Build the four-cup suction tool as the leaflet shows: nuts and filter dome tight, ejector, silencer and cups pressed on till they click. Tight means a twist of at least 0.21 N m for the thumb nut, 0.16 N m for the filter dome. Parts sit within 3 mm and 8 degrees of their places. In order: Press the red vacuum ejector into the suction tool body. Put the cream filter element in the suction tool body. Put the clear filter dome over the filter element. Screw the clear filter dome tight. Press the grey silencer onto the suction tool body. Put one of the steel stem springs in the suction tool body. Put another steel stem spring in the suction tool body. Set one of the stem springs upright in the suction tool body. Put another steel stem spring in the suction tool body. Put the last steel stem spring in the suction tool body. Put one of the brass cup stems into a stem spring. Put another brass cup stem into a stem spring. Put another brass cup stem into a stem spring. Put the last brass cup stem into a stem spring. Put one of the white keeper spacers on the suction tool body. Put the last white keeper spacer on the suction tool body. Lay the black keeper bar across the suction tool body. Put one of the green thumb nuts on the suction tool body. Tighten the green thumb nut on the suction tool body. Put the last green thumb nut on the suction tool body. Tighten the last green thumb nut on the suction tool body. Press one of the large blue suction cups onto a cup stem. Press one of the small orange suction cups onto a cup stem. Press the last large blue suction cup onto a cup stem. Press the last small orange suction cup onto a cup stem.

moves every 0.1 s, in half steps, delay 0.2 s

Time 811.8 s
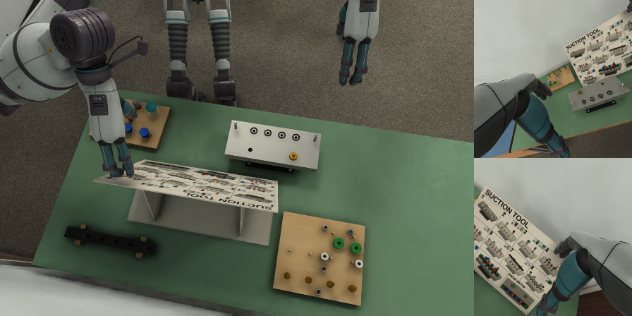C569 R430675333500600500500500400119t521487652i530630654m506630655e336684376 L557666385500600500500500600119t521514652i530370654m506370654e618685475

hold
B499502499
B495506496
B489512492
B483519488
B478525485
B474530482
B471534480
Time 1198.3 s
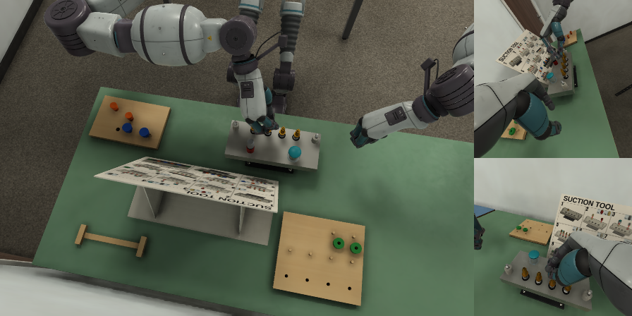C569 R515708361539592494479502402000t522557652i534566655m508562653e386671414 L579708348500600500597500525017t521468653i523416655m508445593e678660435

Rt501511495m500495497
Rt501514494i497489496m500494497
Rt501513495i497490496
Rt501516493i497488495m499493496
Rt501514495i497489496m499493497
Rt501513495m499494497
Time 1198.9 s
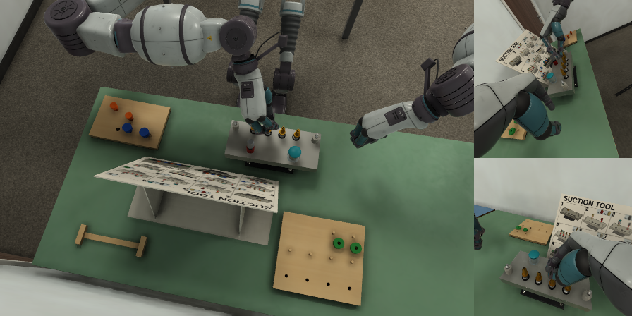C569 R515708361539592494479502402000t523557652i534566655m509562653e386671414 L579708348500600500597500525017t521468653i523416655m508445593e678660435

hold
Rt500508497i498492497m500497498
hold
hold
Rm500496498
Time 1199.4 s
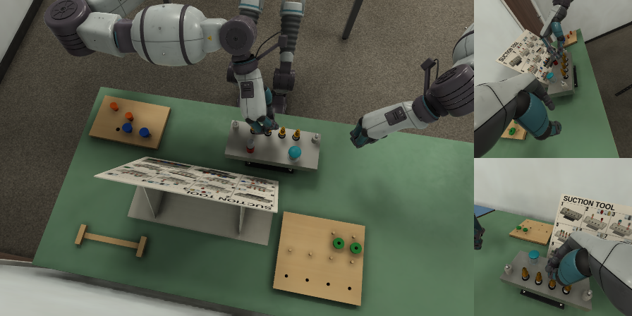C569 R515708361539592494479502402000t523557652i535566655m509562653e386671414 L579708348500600500597500525017t521468653i523416655m508445593e678660435

Ri497492497
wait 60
R500492500t500507497i498493497m499497498
R500482500t499497499i499501499m500505500
R498474502t499481502i501515501m500513501
R493476507500496500500t499474502i500518501m501526502
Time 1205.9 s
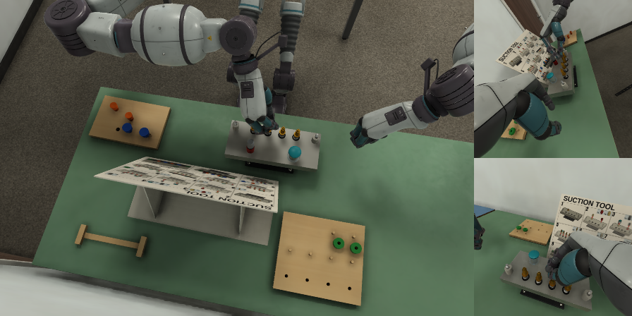C569 R515707360539592494479502402000t523557652i534566655m509562653e386671414 L579708348500600500597500525017t521468653i523416655m508445593e678660435

R475484517498490502500i500518500e471486528
R457492529496484503500t499484500i499512499e450492550
R439498542497476505500e430500572
R426500551497472505500e421506590
R421500554495470505500t500498500e418508603
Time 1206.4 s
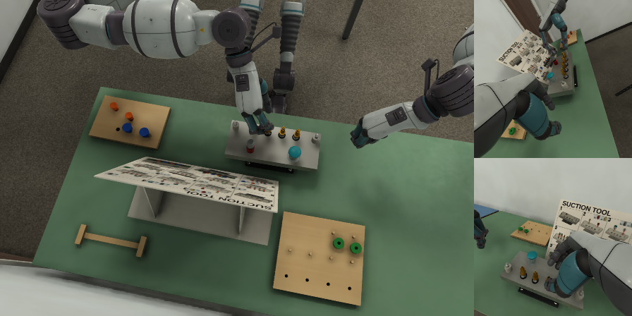C569 R509703365538592495487500401038t521530653i534587655m509588655e377668423 L579708348500600500597500525017t521468653i523416655m508445593e678660435

R421498554495470505500e423506608
R423500555497468507500e427506611
R423500555497468507500e434504616
R423498555495468505500e441502621
R423498555495470505500
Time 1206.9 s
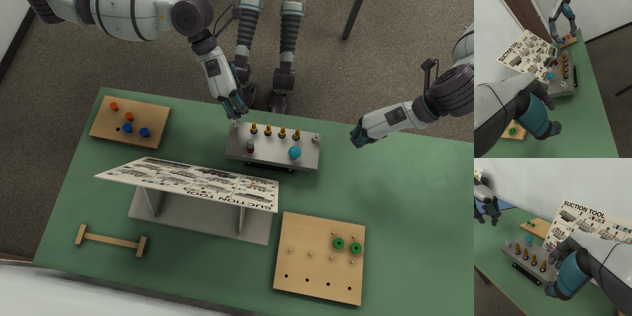C569 R489703378533594500513496401042t521527653i534589655m509589655e359670449 L579708348500600500597500525017t521468653i523416655m508445593e678659436

R422496553497470505500
R424492551497470505500
R424496551497468507500
R427498554497468507500
R427500556497468507500
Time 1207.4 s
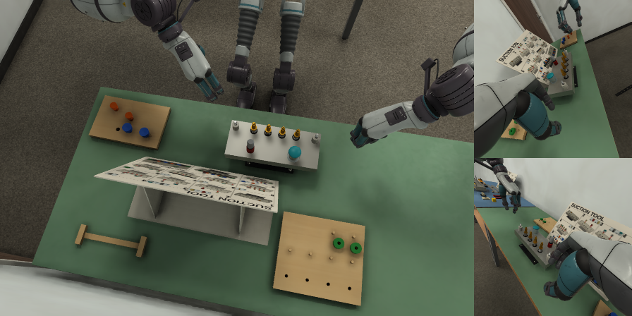C569 R470702392528596503539492408042t521527653i534589655m509589655e348671479 L579708348500600500597500525017t521468653i523416655m508445593e678660435

R426500559497468505500
R426502561495466505500
R428504560495466507500
R430506560495466507500
R430508560497464507500
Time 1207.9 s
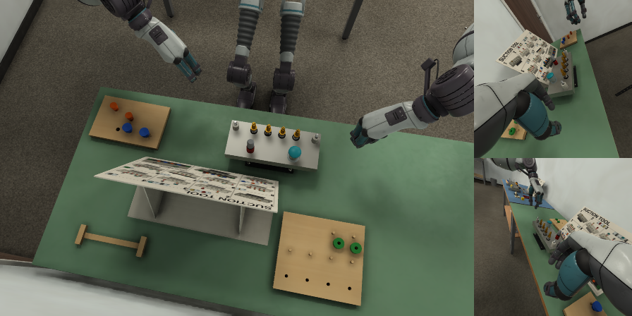C569 R452702407521598505563490423042t521527653i534589655m509589655e346671507 L579708348500600500597500525017t521468653i523416655m508445593e678660435

R428506562498464509500
R429506564498464509500
R429508566497464507500
R431510568497464507500e514502575
R431510566498466509500e516504564
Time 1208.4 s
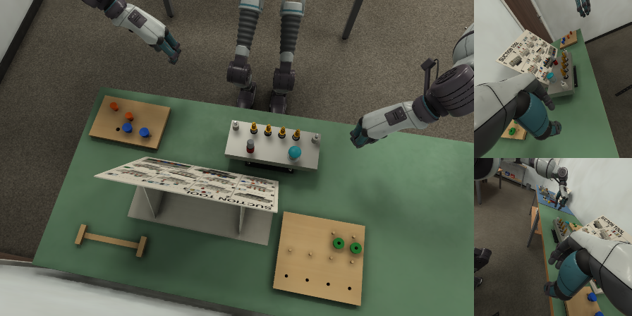C569 R434704422513599505584492446042t521527653i534589655m509589655e348669529 L579708348500600500597500525017t521468653i523416655m508445593e678660435

R431510564496466509500e517504560
R433512564498464509500e517500556
R437516565497464507500e518500554
R445526567497468507500e523502555
R450534568497472507500e526500562
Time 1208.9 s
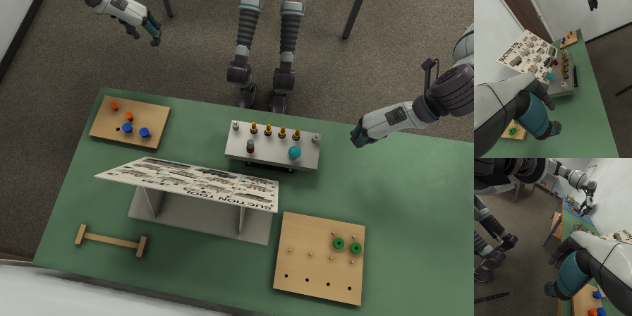C569 R417706439506600503596495473042t521527653i534589655m509589655e353670546 L579708348500600500597500525017t521468653i523416655m508445593e678660435

R460542569499476506500e527500558
R467542563499478506500
R477536549501484506500
R484524534501488504500
R491514516
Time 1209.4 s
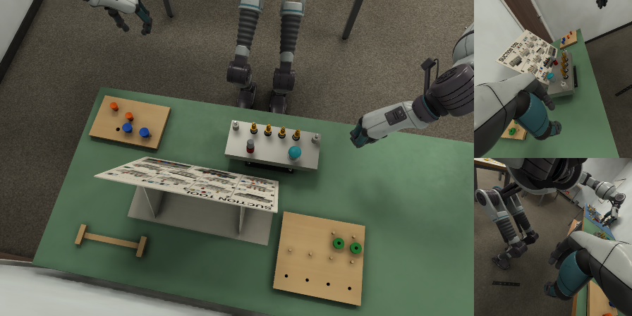C569 R406715455501600500600499495042t521527653i534589655m509589655e360670561 L579708348500600500597500525017t521468653i523416655m508445593e678660435

hold
hold
R500500500
hold
Rt500499500i500502500m500500499
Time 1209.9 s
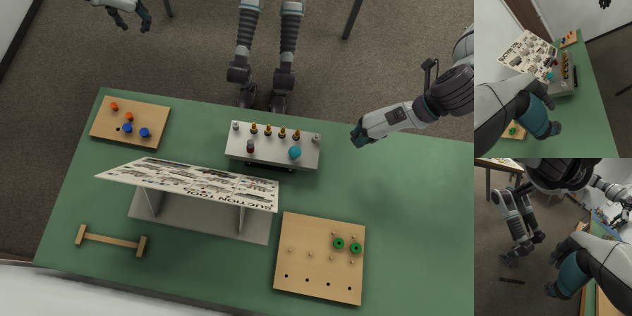C569 R404718458500600500600500499042t521527653i534589655m509589655e361669563 L579708348500600500597500525017t521468653i523416655m508445593e678660435

Rt500491502i498512502m498490494
Rt500476502i495526502m498473473
Rt500466499i491532499m499466451
Rt501472498i491525497m500477451
Rt501480496i496516496m501492466
Ri496507498
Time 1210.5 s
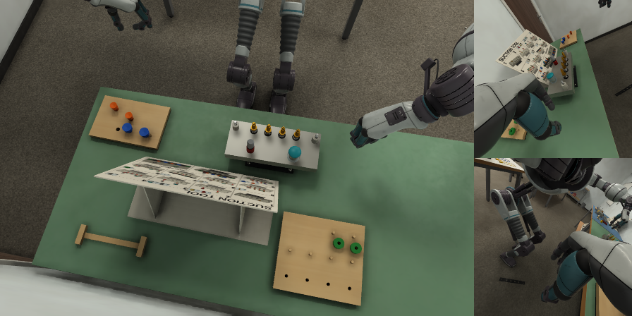C569 R404718458500600500600500499067t521500655i527619656m507557617e361669563 L579708348500600500597500525017t521468653i523416655m508445593e678660435

Rt500496499m500500494
hold
hold
hold
hold
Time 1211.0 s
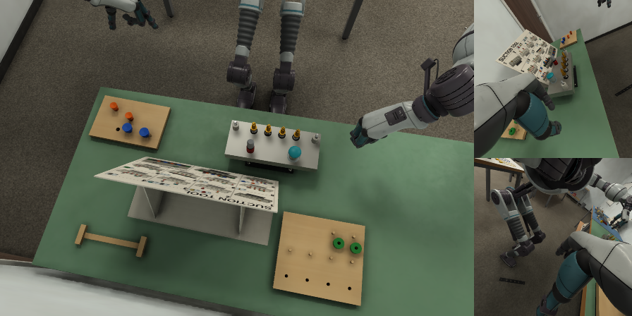C569 R404718458500600500600500499085t522486652i522629653m508554593e361669563 L579708348500600500597500525017t521468653i523416655m508445593e678660435

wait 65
R502514502t500506502i500492502
R503532506500498500500t500510502i500489502
R503560507500496500500t500512501i500487501
R504578509500494500500t500512500i500489500e501500504
R508594511500492500500t500510500i500490500e498502498
R508602511498492500500t500510500i500490500e497500493
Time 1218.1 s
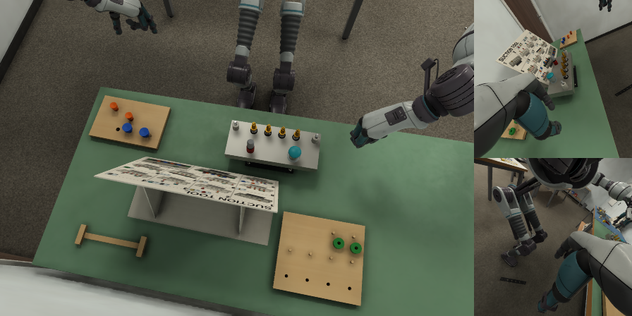C569 R405728460500600501600500501065t522499654i522614655m508554593e361669563 L579708348500600500597500525017t521468653i523416655m508445593e678660435

R510608512498492500500t500510500i500489494e493496487
R510606510498492500500t500509496i501489488e490496478
R510604512500492502500t500510490i502490483e485498474
R508604513500494502500t502510485i503491486e484502470
R507604513498494500500t502508486i502497492e484502466
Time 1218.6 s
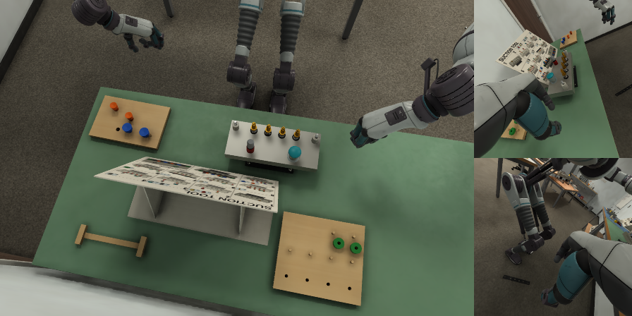C569 R407755462500600501600500508040t522514650i523596643m508554593e359668558 L579708348500600500597500525017t521468653i523416655m508445593e678660435

R507610513498492500500t502505489i501496497e480506457
R505610513498492500500t500506493e479508451
R505610513500492500500t500504497i500498500e477516445
R506604509500492500500t500500501i500499500m500500499
R510604508498492500500t500501501i500497499m501500496
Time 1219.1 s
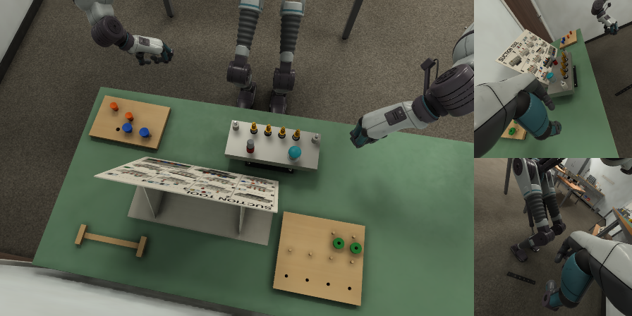C569 R409783466500600501599500514026t524526633i525590635m508554593e353670547 L579708348500600500597500525017t521468653i523416655m508445593e678660435

R514604510498494500500t500500499i499500500m501500500
R520604510498494500500t500499500i500499500
R526604507t500501499i500502501m500500502
R530604507500496500500i500501500
R534602506500496500500
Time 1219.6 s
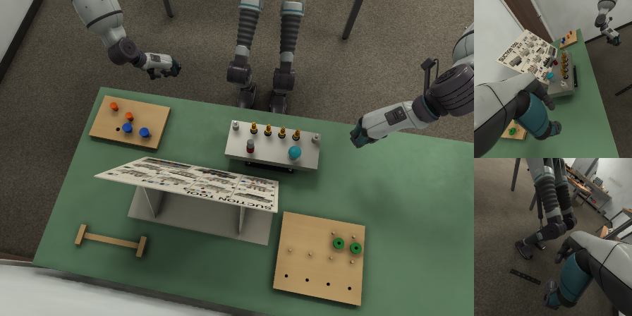C569 R413810468500600500598500520026t524525634i525589635m509554593e348677527 L579708348500600500597500525017t521468653i523416655m508445593e678660435

R537600503498496500500e494550403
R538598505
R537598503498496500500
R540600509500496500500
R541602511
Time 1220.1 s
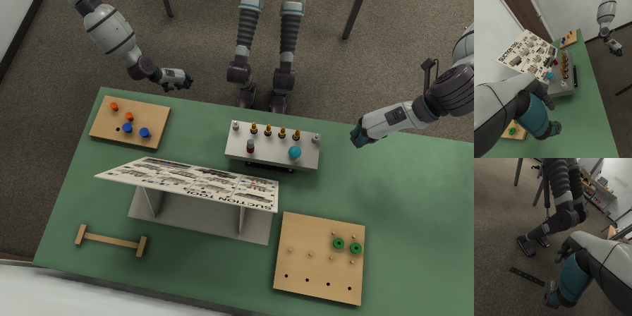C569 R422835469500600500597500523025t524527633i525590635m509554593e347691502 L579708348500600500597500525017t521468653i523416655m508445593e678660435

R539600511500498500500e525576426
R537600511498496500500e530578433
R534600508498496500500e534580443
R534598506e538582454
R533590502498498500500e538578464
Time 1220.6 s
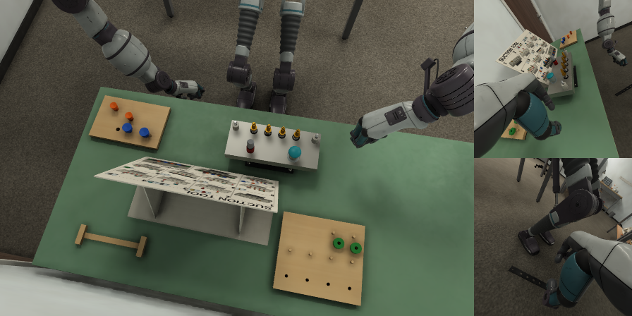C569 R432861472500600501597500526025t524527633i525590635m509554593e354711484 L579708348500600500597500525017t521468653i523416655m508445593e678660435

R529580505e536570475
R521560504500498500500
R513540504500498500500
R506520501
hold
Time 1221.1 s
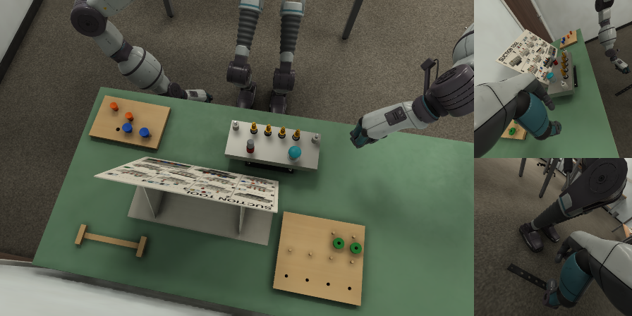C569 R438879472500600501596500527025t524527633i525590635m509554593e362727478 L579708348500600500597500525017t521468653i523416655m508445593e678660435

hold
hold
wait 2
B500504500
B500512500
B500522500
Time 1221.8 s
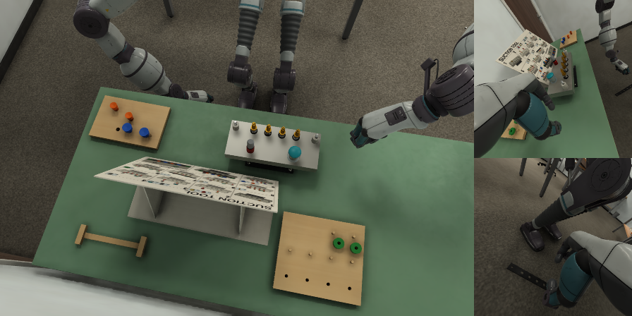C569 R438880472500600500596500528025t524527633i525590635m509554593e362728478 L579708348500600500597500525017t521468653i523416655m508445593e679660435

B500528500
B500531500
B500529500
B500524500
B500515500
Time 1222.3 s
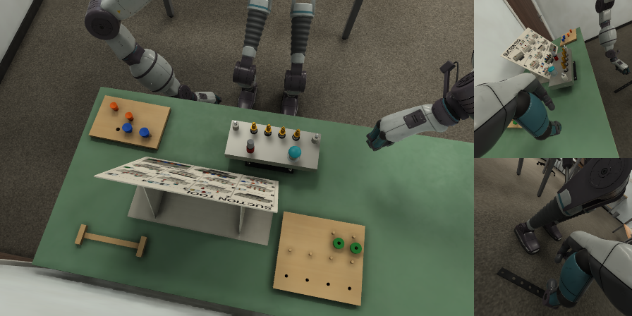C569 R451880470500600500596500528025t524527633i525590635m509554593e375728476 L592708345500600500597500525017t521468653i523416655m508445593e691660433

hold
hold
hold
hold
hold
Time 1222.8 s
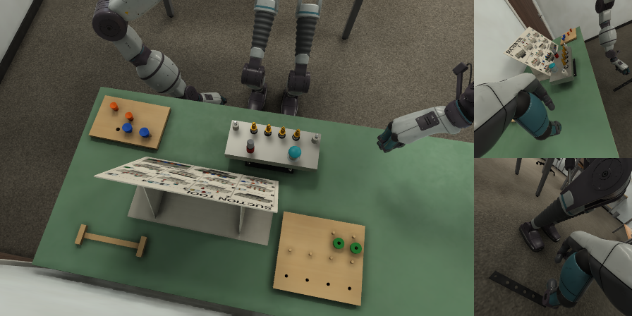C569 R455880469500600500596500528025t524527633i525590635m509554593e379728475 L595708344500600500597500525017t521468653i523416655m508445593e695660432

hold
hold
hold
R500514502
R501532504
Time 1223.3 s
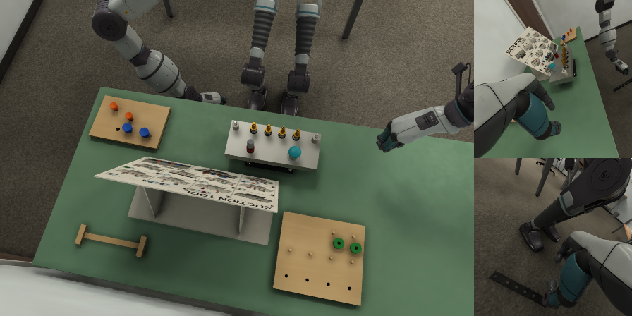C569 R455880469500600500596500528025t524527633i525590635m509554593e379728475 L596708344500600500597500525017t521468653i523416655m508445593e695660432

R501558508
R499574506e533558512
R500586508e541568513
R497590507e546570516
R498592509e550572519
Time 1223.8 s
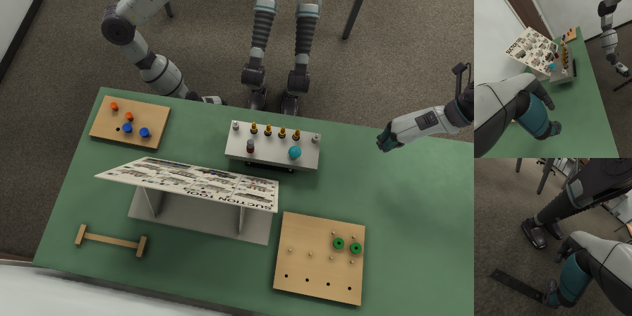C569 R455895470500600501596500528025t524527633i525590635m509554593e385739477 L596708344500600500597500525017t521468653i523416655m508445593e695660432

R497592507e555572520
R498592509e561574521
R498592509e567574520
R498588509e570570517
R500580508e572564513
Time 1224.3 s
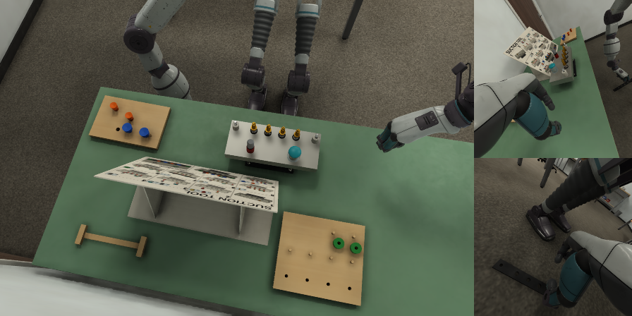C569 R454918473501600501596499528025t524527633i525590635m509554593e400758483 L596708344500600500597500525017t521468653i523416655m508445593e695660432

R501564506e561550511
R501546504498498502500e549540511
R498534500e537528511
R498526498e532524510
R500524500e532522506
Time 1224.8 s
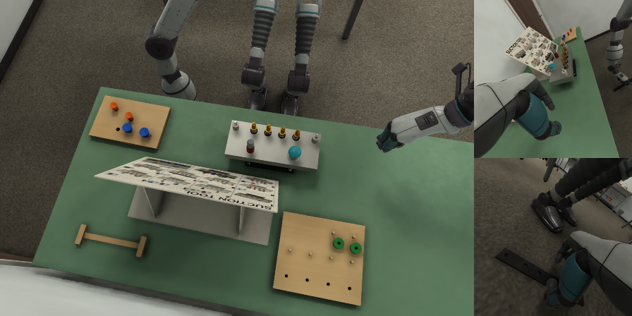C569 R454933474500600500596499528025t524527633i525590635m509554593e415771486 L596708344500600500597500525017t521468653i523416655m508445593e695660432

R500524500e533520500
R500524500e532520498
R500522500
hold
R502504498
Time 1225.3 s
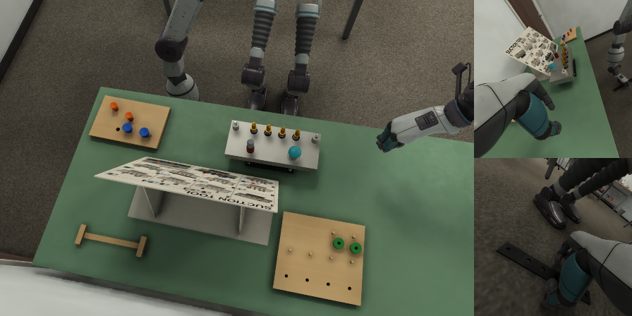C569 R454939474500600500596500528025t524527633i525590635m509554593e423776487 L596708344500600500597500525017t521468653i523416655m508445593e695660432

hold
hold
hold
R500504502
R500508502
R500510502
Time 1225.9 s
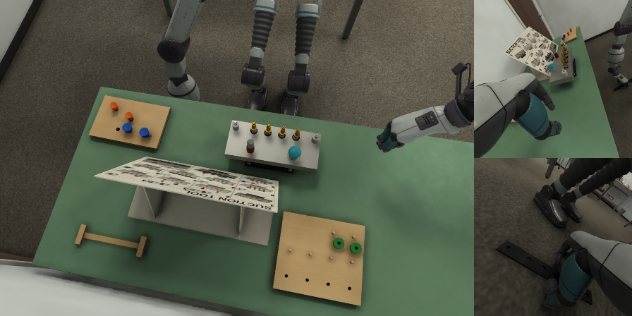C569 R454940474500600500596500528025t524527633i525590635m509554593e424777487 L596708344500600500597500525017t521468653i523416655m508445593e695660432

R500508500500502500500
R500508500
R500508500
R500510500
R502508500
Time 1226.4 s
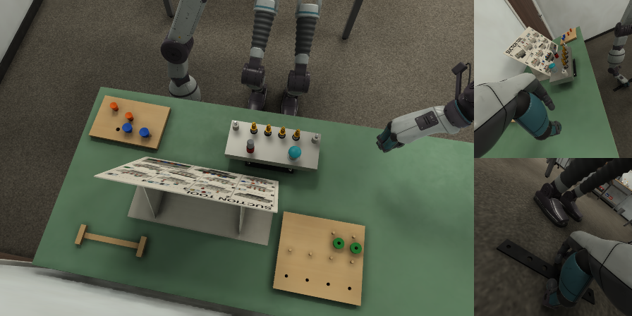C569 R454942474500600500596500527025t524527633i525590635m509554593e428779486 L596708344500600500597500525017t521468653i523416655m508445593e695660432

R502506500
hold
hold
hold
R498502500
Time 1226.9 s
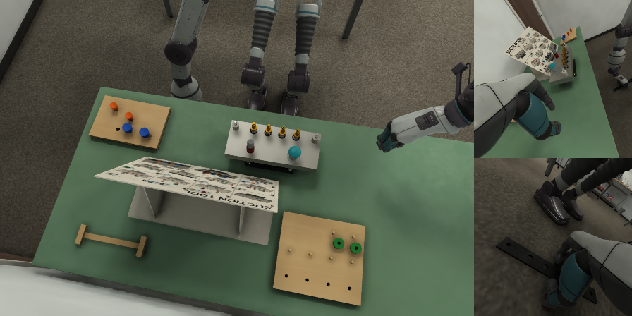C569 R454943474500600500596500527025t524527633i525590635m509554593e431780486 L596708344500600500597500525017t521468653i523416655m508445593e695660432

R498504500
R500504500
hold
hold
hold
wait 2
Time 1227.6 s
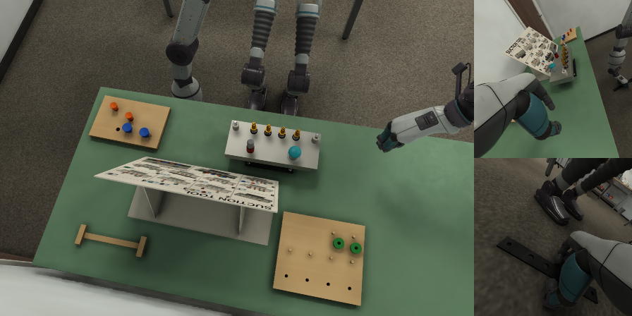C569 R454944474500600500596500527025t524527633i525590635m509554593e432781486 L596708344500600500597500525017t521468653i523416655m508445593e695660432

R502500500
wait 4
R500502500
hold
hold
R500502500
hold
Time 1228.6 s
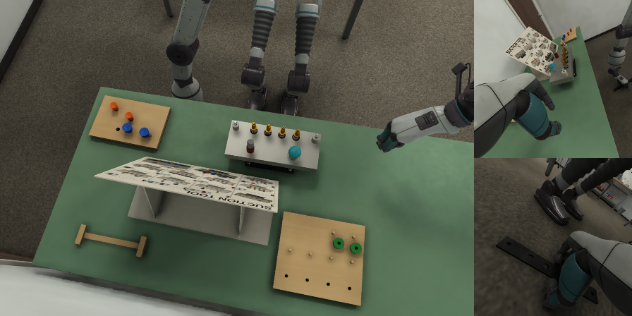C569 R455944474500600500596500527025t524527633i525589635m509554593e433781486 L596708344500600500597500525017t521468653i523416655m508445593e695660432

hold
R500502500
R500504500i499501501
hold
hold
R498504500i499501502
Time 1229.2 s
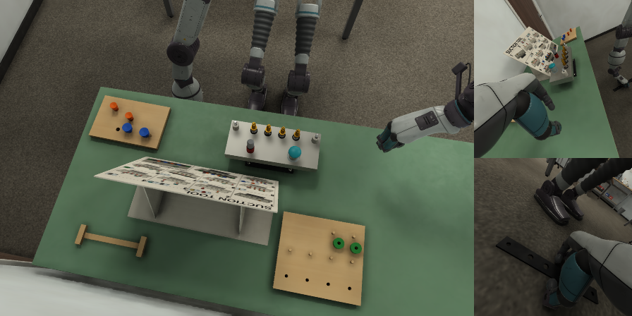C569 R455944474500600500596500527025t524527633i525589634m509554593e433781486 L596708344500600500597500525017t521468653i523416655m508445593e695660432

R498506500
hold
Ri499502502
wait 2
Rt500504500i500498501
Rt500505500i500496501
hold
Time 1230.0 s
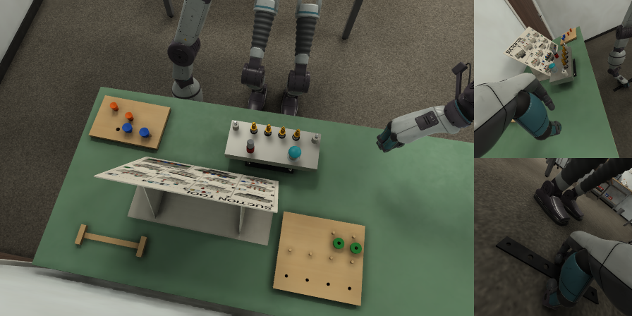C569 R455944474501600501596499527024t524527633i525589634m509554593e434781486 L596708344500600500597500525017t521468653i523416655m508445593e695660432

Rt500503500i500496501
Rt500502500i500496501
Ri500496501
Rt500502500i500496501
Rt500503500i500496501
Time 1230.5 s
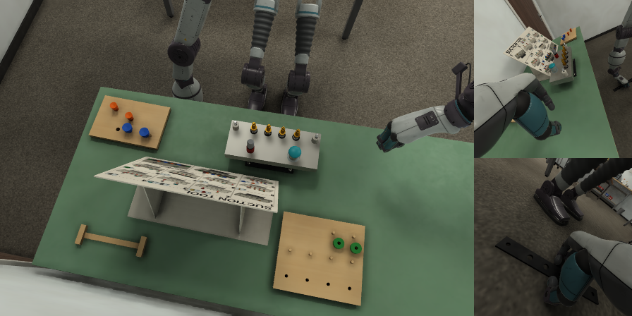C569 R455944474500600501596499527017t524532633i526583634m509554593e434781486 L596708344500600500597500525017t521468653i523416655m508445593e695660432

R496504501t500498500i500496501
R496502501t500499500i500501501
Rt500501499i500499500m500500499
Rt500504499i500499499m500499496
hold
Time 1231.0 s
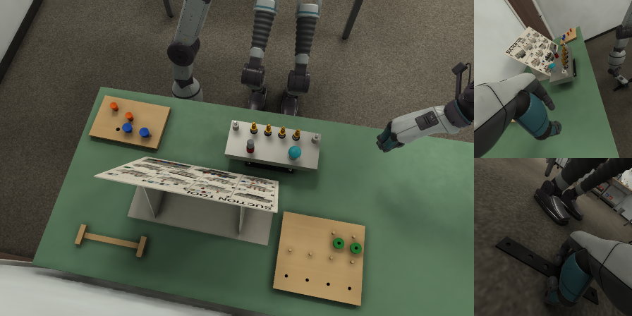C569 R454944474500600500596500527015t524532633i526582634m509554593e433781486 L596708344500600500597500525017t521468653i523416655m508445593e695660432

Ri500497500m500500496
Rm500500496
Rm500500496
Rm500500496
Rm500500496
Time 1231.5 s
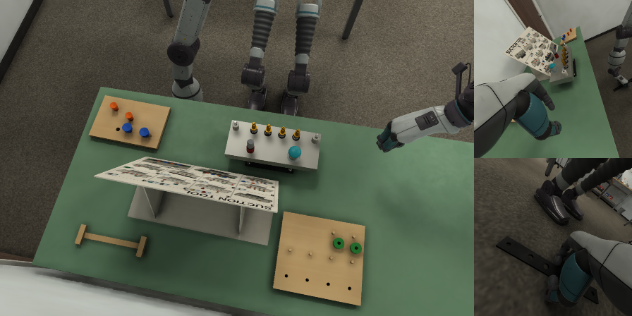C569 R454944474500600500596500527013t524534633i526581634m509553586e433781486 L596708344500600500597500525017t521468653i523416655m508445593e695660432

hold
Rm500501497
hold
R500502500
R500500500
R500496500
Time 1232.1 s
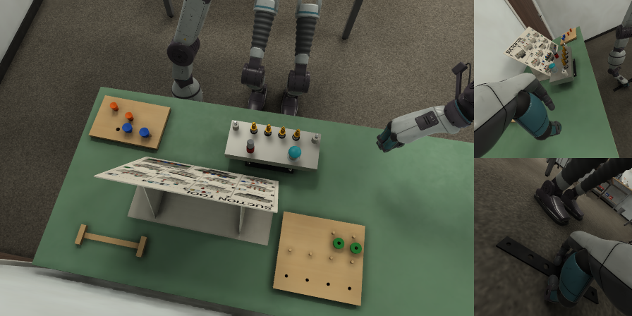C569 R454944474500600500596500527013t524534633i526581634m509554581e433781486 L596708344500600500597500525017t521468653i523416655m508445593e695660432

R500494500
R500490500t500503499i500496499m500501500
R500488500
R498488500
R500490502
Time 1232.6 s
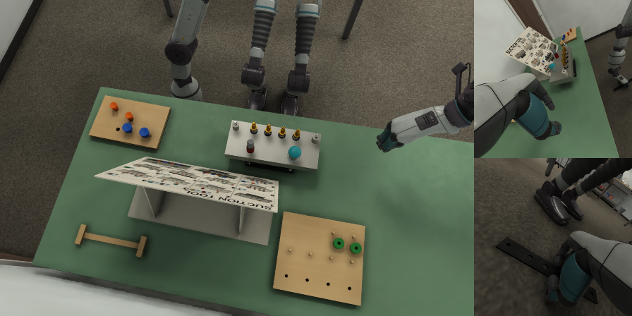C569 R455943474500600500596500528013t524534633i526581635m509555581e429779487 L596708344500600500597500525017t521468653i523416655m508445593e695660432

R502490502
R498492500
R498494500
hold
hold
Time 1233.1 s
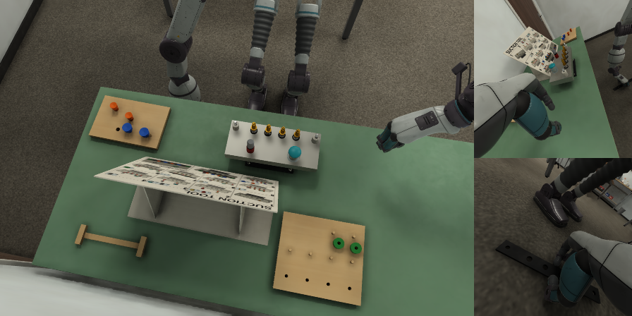C569 R454940474500600500596500528014t524534633i526581635m509555581e425777487 L596708344500600500597500525017t521468653i523416655m508445593e695660432

hold
R500502500
R500506500
R500510500
R500510500
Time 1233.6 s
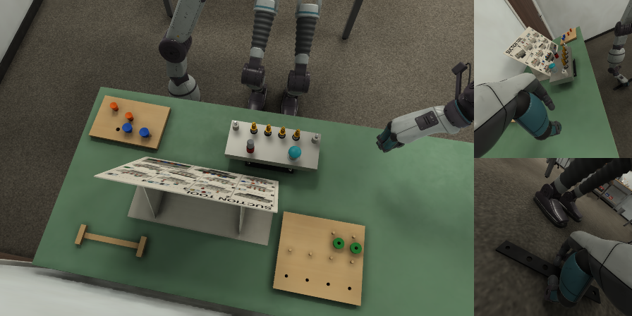C569 R454941474500600500596500527014t524534633i526581635m509555581e426778487 L596708344500600500597500525017t521468653i523416655m508445593e695660432

R500510498
R500508498
R502508498
R500508500
R500506500
